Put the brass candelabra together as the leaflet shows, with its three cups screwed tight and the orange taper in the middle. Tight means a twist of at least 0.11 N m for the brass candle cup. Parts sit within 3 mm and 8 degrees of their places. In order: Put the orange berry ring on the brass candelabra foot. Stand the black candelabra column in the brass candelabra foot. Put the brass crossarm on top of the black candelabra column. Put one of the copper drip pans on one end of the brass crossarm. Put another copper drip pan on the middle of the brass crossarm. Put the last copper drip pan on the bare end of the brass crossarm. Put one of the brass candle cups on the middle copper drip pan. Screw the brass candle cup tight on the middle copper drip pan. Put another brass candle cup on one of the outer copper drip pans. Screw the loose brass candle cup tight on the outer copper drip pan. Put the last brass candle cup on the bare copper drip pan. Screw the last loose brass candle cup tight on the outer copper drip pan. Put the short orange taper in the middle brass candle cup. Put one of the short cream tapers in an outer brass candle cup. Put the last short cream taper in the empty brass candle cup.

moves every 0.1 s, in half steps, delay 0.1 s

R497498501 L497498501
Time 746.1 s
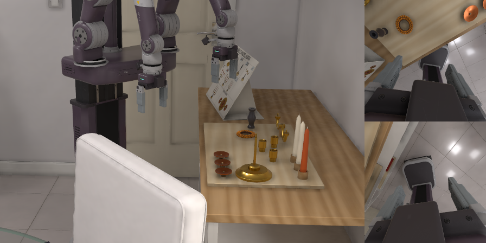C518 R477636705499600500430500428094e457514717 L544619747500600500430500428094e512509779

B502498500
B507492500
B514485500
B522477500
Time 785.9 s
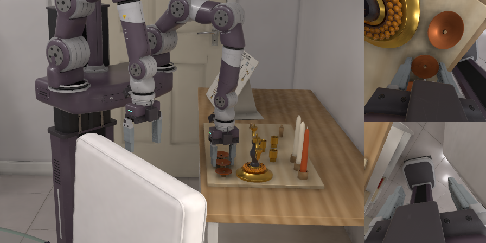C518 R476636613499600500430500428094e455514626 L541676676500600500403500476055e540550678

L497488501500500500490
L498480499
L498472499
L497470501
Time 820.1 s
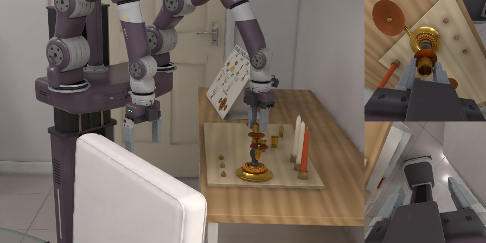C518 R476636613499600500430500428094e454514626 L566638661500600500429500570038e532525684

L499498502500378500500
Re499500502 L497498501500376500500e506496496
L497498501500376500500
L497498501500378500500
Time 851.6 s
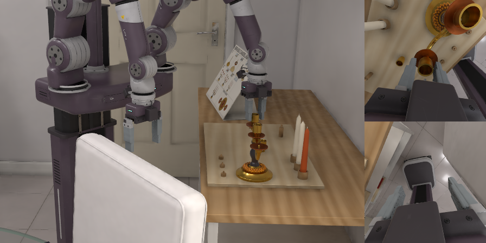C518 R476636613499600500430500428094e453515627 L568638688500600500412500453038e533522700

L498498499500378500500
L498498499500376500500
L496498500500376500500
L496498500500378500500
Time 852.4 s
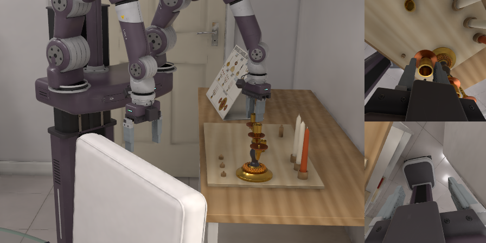C518 R476636613499600500430500428094e453515627 L568638687500600500565500424038e533522699

L498498499501376498500
L497498501501378498500
L497498501501378498500
L498498499498378499500
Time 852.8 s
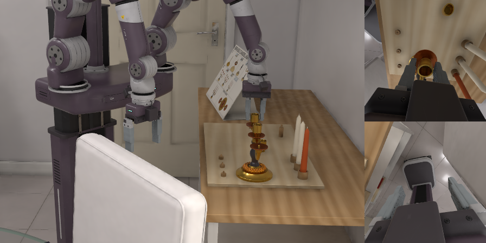C518 R476636613499600500430500428094e453515627 L568638687500600500600500504038e533522699

L498498499498382499500
L498498499500414500500
L497498501502452501462
L497498501500480500500
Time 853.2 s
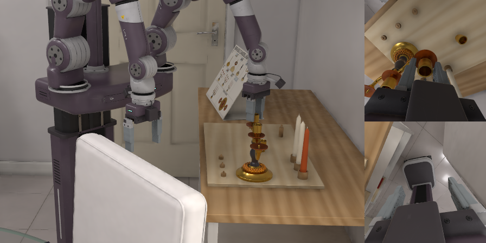C518 R476636613499600500430500428094e453515627 L568638687500600500565501576038e533522699

L498498499501494498500
hold
L498498499500500500500
hold
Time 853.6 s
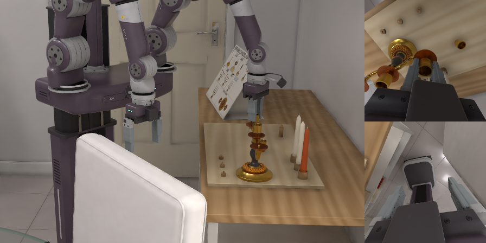C518 R476636614499600500430500428094e453515627 L568638687500600500560500580027e533522699

hold
L497498501500550500500
L497498501500600500500
L496498500500622500500
L496498500500622500500
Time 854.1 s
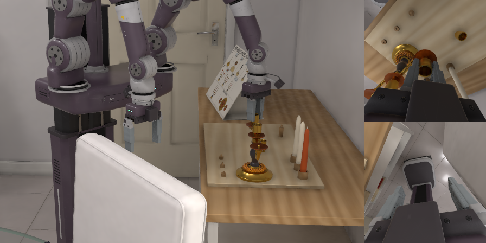C518 R476636613499600500430500428094e453515627 L568638687500600500584500554027e533522699

L496498500500624500500
L496498500500624500500
L496498500500624500500
L495498502500622500500
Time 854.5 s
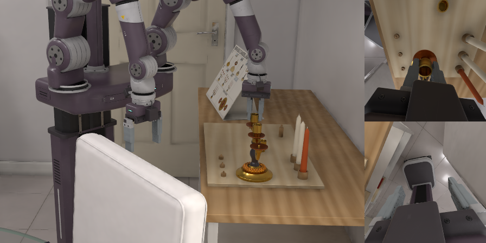C518 R476636613499600500430500428094e453515627 L568638687500600500595500468027e532522699

L495498502500622500500
L495498502500622500500
L497498503500622500500
L497498503500622500500
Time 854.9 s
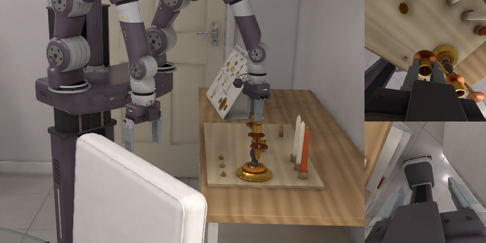C518 R476636613499600500430500428094e452515627 L568638687500600500524500403027e532522699

L497498503500624500500
L497498503500624500500
L499498504500622500500
L499498504500622500500
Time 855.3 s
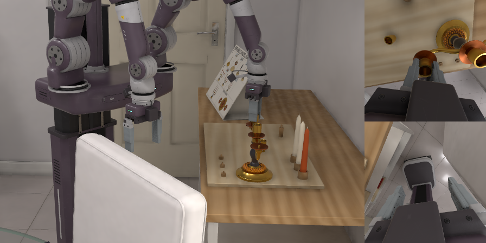C518 R476636613499600501430500428094e452515627 L568638687500600499448500415027e533522700

L499498502500624500500
L499498502500622500500
L499498502500622500500
L499498502500624500500
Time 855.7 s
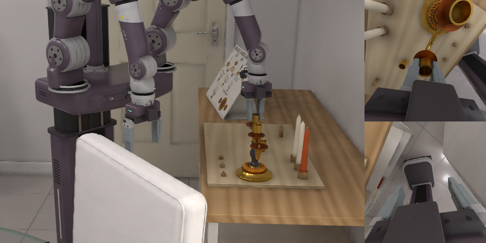C518 R476636613499600500430500428094e452515627 L568638687500600499401500487027e533522699

L499498502500624500500
L499498502500624500500
L499498502500622500500
L500498500500616500500
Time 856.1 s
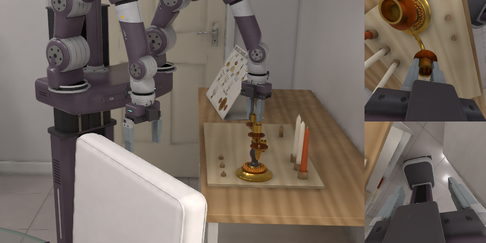C518 R476636613499600500430500428094e453515627 L568638687500600500437500577027e533522699

L500498500500586500500
L500498500500550500515
L500498500500520500511
hold
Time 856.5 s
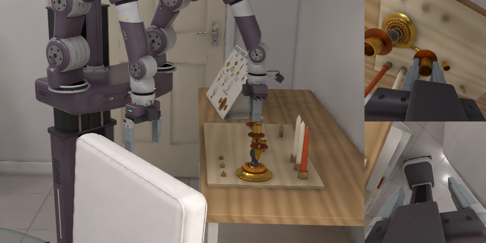C518 R476636613499600500430500428094e453515627 L568638687500600500484500599039e533522699

hold
hold
hold
L497498501500450500500
L497498501500400500500
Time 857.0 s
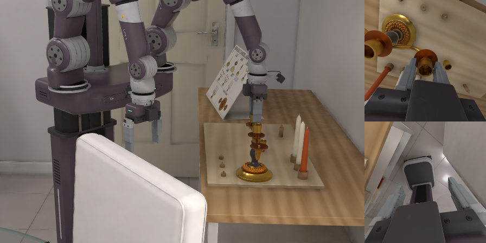C518 R476636613499600500430500428094e453515627 L568638687500600500483500598038e533522699

L497498501500378500500
L497498501501378498500
L497498501501378498500
L497498501500378500500
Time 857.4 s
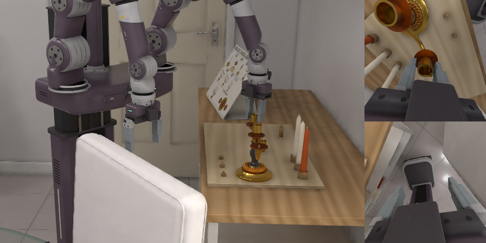C518 R476636613499600500430500428094e453515627 L568638687500600500413500550038e533522699

L497498501500376500500
L497498501500376500500
L497498501500378500500
L497498501500378500500
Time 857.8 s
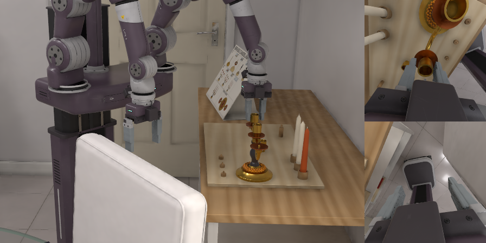C518 R476636613499600500430500428094e453515627 L568638687500600500403500474038e533522699

L496498500500376500500
L496498500500376500500
L496498500500378500500
L498498499500378500500
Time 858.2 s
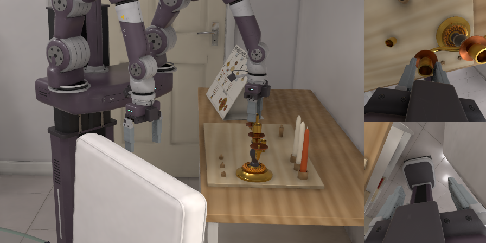C518 R476636613499600500430500428094e453515627 L568638687500600500460500408038e532522699

L498498499498376499500
L498498499498378499500
L497498501500378500500
L496498499500376500500
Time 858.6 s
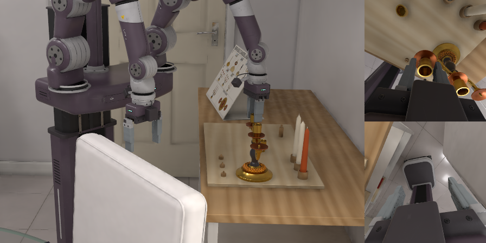C518 R476636613499600500430500428094e453515627 L568638687500600500556500417038e533522699

L496498499500378500500
L498498499500378500500
L500498500500376500500
L498498499501376498500
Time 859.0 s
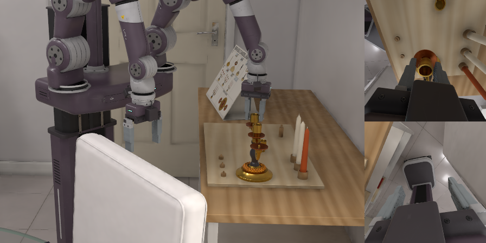C518 R476636613499600500430500428094e453515627 L568638687500600500598500481038e533522699

L498498499501378498500
L498498499500384500500
L497498501500414500500
L499498502500450500462
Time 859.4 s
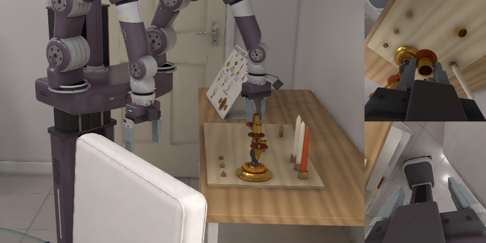C518 R476636613499600500430500428094e453515627 L568638687500600500577500564038e533522699

L500498500500480500500
L498498499
L498498499501500498500
hold
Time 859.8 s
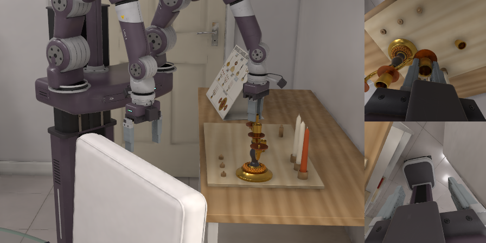C518 R476636614499600500430500428094e453515627 L568638687499600500560501580027e533523699

hold
L497498501500550500500
L497498501500600500500
L497498501500622500500
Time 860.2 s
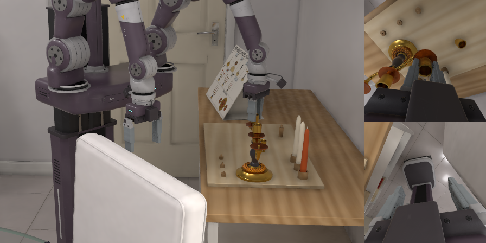C518 R476636613499600500430500428094e453515627 L568638687500600500570500572027e533523699

L497498501500622500500
L497498501500622500500
L497498501498622499500
L497498501500622500500
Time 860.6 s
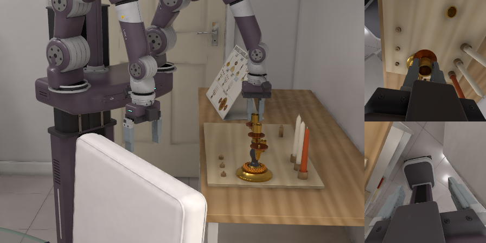C518 R476636613499600500430500428094e452515627 L568638687500600500600500490027e533522699

L497498501500624500500
L497498501500624500500
L497498501500624500500
L497498501499622502500
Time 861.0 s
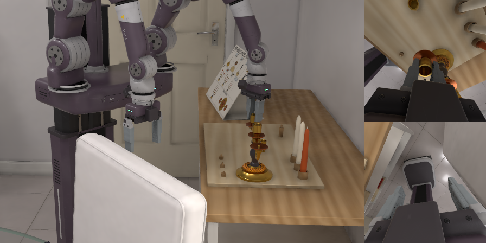C518 R476636613499600500430500428094e452515627 L568638687500600500555500416027e532522699

L499498502499622502500
L499498502500624500500
L499498502500624500500
L499498502500622500500
